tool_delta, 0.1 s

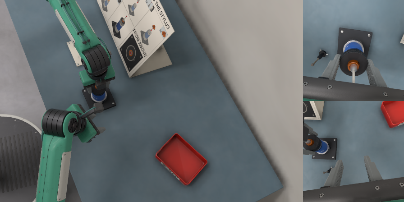R -59 1048 346, 41 86 30, 59 -1 -80, 46. L -66 1128 510, 0 100 0, 92 0 39, 55. Camera 1232, 10 92 38, 99 -11 0

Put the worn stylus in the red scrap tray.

R500500500 L500500500500500495491
